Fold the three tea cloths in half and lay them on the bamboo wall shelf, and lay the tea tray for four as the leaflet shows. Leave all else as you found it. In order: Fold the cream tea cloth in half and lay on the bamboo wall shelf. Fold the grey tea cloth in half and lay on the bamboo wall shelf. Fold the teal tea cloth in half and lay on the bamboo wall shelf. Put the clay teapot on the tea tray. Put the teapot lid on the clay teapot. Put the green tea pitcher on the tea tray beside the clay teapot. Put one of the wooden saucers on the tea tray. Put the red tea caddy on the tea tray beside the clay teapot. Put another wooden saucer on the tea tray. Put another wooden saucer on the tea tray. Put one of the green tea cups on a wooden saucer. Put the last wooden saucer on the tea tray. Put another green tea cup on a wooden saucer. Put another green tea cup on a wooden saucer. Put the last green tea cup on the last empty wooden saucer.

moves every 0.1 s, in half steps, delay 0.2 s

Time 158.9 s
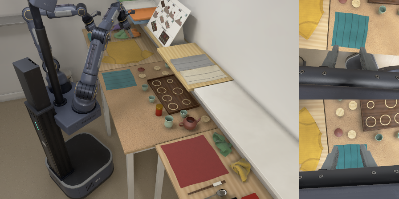C541 R474704665539591514533500406047e432669582 L417705652540591514533500406046e318657626

R499540497e500542500 L499540497e502542501
R499540497e499544502 L499540497e502542501
R499538497e501544503 L499540497e500542500
R499540497e502544501 L499542497e500542500
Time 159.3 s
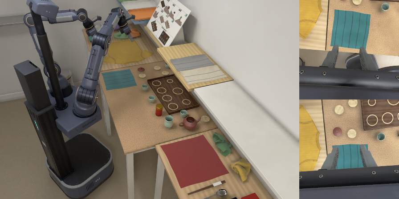C541 R474714665539591514533500406047e431677582 L417714651540591514533500406046e318666627

R499542497e502544501 L499542497e500542500
R499540497e499542502 L498538499e502542501
R499542497e500544500 L499542497e502542501
R497540498e502544501 L498540499e502542501
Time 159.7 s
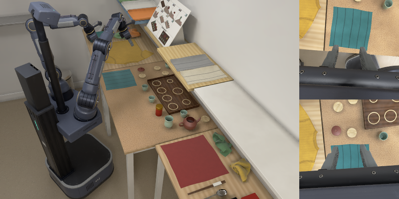C541 R474723665539591514533500406047e431686582 L417723651540591514533500406046e318675626

R499542497e502544501 L499544497e500544500
R499540497e501544503 L499540497e500544500
R499540497e501544503 L499540497e502542501
R498542499e501544503 L499540497e502542501
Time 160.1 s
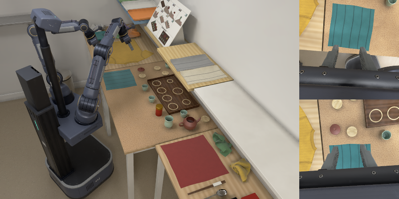C541 R474732665539591514533500406047e432695582 L417732652540591514533500406046e318684626

R499542497e499544502 L499542497e502542501
R499540497e499544502 L499540497e503542499
R499540497e502544501 L499540497e502542501
R499540497e502544501 L499542497e502542501
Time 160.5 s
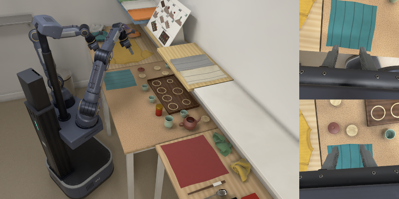C541 R474741665539591514533500406047e431704582 L417741651540591514533500406046e318693626

R499542497e502544501 L498544499e502542501
R498540499e499544502 L499540497e502542501
R499542497e501544503 L498540499e502542501
R499538497e501544503 L498538499e502542501
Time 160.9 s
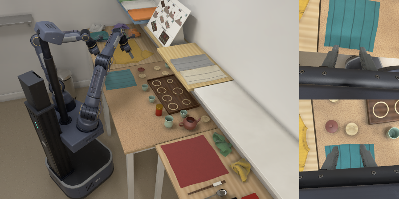C541 R474750665539591514533500406047e432713582 L417750651540591514533500406046e318702626

R499532497e501544503 L499532497e502542501
R498524499e500542504 L499524497e503538499
R498516499e500528504 L501516498e503526499
R499508497e501512503 L501508498e502510501
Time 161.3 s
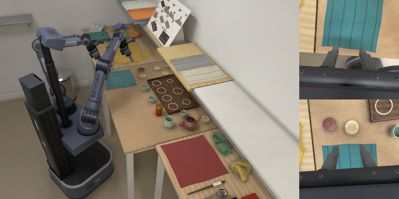C541 R474757664539591514533500406047e431722582 L417758651540591514533500406046e318710626

R499502497
hold
hold
R499504497 L500502496
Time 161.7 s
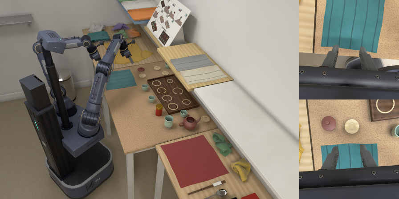C541 R474759665539591514533500406047e431724582 L417759652540591514533500406046e318712626

R499522497 L503522495
R498544499 L508544495
R497564501 L513564499
R498572503 L514572500
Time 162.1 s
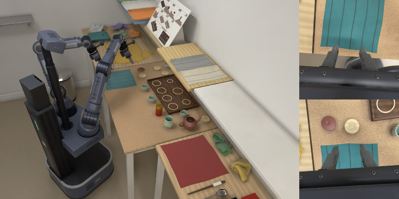C541 R474762664539591514533500406047e432723581 L418762651540591514533500406046e318712627

R498578503 L515578498
R497580501 L514578497
R498576499 L513576494
R499570497 L512568493
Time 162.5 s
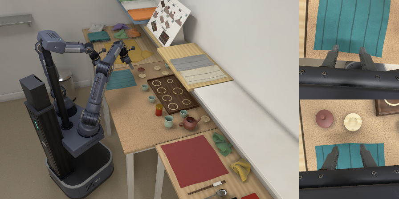C541 R473778666540591514533500406047e432723581 L421778651540591514533500406046e323711629

R497560498 L509560496
R497546498 L508546498
R497534498 L504534498
R498524499 L501526498
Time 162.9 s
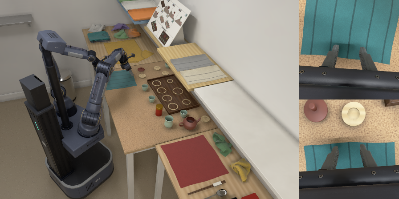C541 R473792666540591514533500406047e433724582 L424792651540591514533500406046e328711632

R498518499 L500520500
R499516497 L498516499
R499512497 L498512499
R501508498 L498508499
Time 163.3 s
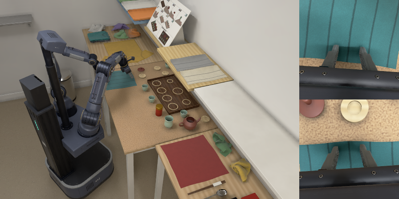C541 R473797666540591514533500406047e433725583 L424797651540591514533500406046e330712633

hold
hold
R501508498500500500493 L499508497499500502494
hold
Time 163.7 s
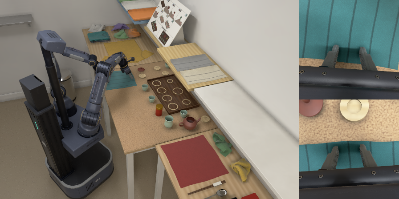C541 R473798666540591514533500406047e433725583 L424798651541590514533500406046e330712633

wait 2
L498508499
hold
R498508499499500502494 L498508499499500502494
hold
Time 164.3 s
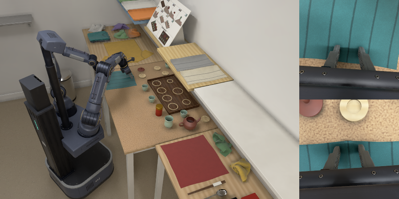C541 R473798665540590514533500406040e433725583 L424798651541590514533500406040e330712633

hold
R500508500500500500500
R500508500500500500495 L499508497502500501494
hold
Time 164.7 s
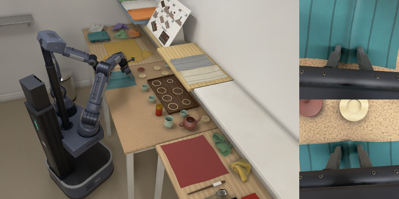C541 R473798665540591514533500406035e433725583 L424798651540590514533500406035e330712633

hold
L498508499
R499508497499500502494 L498508499499500502495
hold
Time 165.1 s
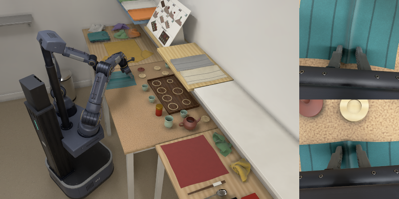C541 R473798666540590514533500406025e433725583 L424798651541590515533500406025e330712633

hold
R498508499500500500500
R498508499500500500494 L498508499499500502494
hold
hold
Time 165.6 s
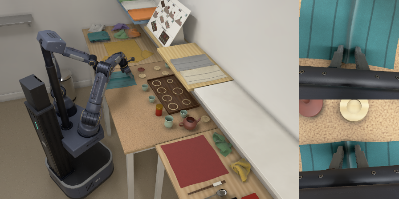C541 R473798666540590514533500406020e432725583 L424798651541590514533500406020e330712633

hold
R499508497499500502494 L498508499501500503494
hold
hold
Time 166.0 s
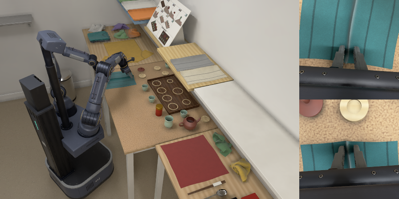C541 R473798665540590514533500406014e433725583 L424798651540590514533500406014e330712633

hold
R500508500500500500496 L498508499499500502495
hold
hold
hold
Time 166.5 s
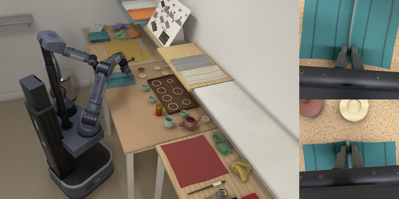C541 R473798665540590514533500406011e433725583 L424798651540590514534500406009e331712633

R498508499499500502496 L498508499500500500497
hold
R499508497 L499508497499502502503
hold
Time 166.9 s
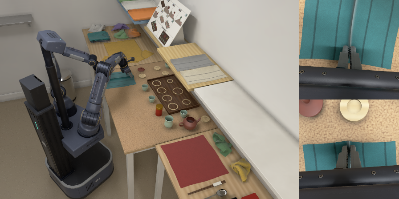C541 R473798666540591514533500406006e433725583 L424798651541590514534500406004e330712633

L499508497501500503495
hold
hold
hold
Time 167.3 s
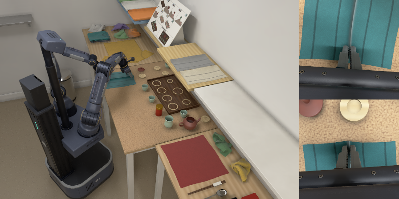C541 R473798666540591514533500406006e433725583 L424798651540590515533500406005e331712633

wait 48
R499506497 L499506497
R499500497e503496502 L499500497e503492502
R499492497e503486502 L499492497e503484502
R501480498500500500495e502476501 L499480497e502474501
